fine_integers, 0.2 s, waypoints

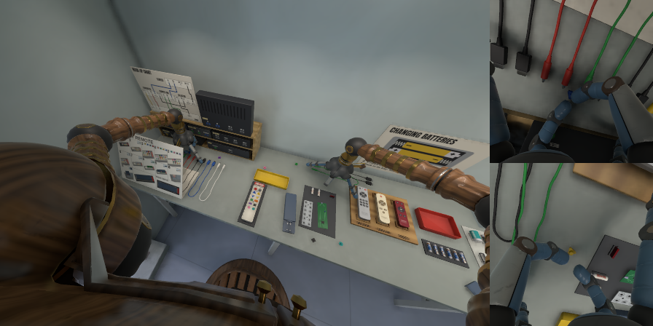R 740 -256 40, 0 1 -100, -90 44 0, 17, tips 0 -19 163, 144 0 159, 0 18 163, -146 0 158. L 678 638 19, 0 0 -100, -91 42 0, 7, tips 0 13 163, 146 0 157, 0 -14 163, -146 0 158. Base. Head 20 52. Camera 109 28 838, 58 21 -79, 34 -94 0
74022,-25560,3966,-16549,26654,103,1728,0,-1867,16302,14443,-21,15906,39,1821,16260,-14580,8,15763,67815,63777,1872,-16887,26466,-33,730,0,1337,16328,14552,0,15745,-33,-1353,16294,-14566,-1,15795,0,0,0,3492,9003

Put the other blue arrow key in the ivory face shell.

74024,-25574,3965,-16546,26651,115,1701,0,-1872,16295,14613,-22,15809,39,1834,16256,-14573,8,15771,67756,63765,1371,-16876,26456,-30,741,0,1343,16330,14534,0,15744,-33,-1370,16342,-14596,-1,15773,-4,2,-3,3474,9002
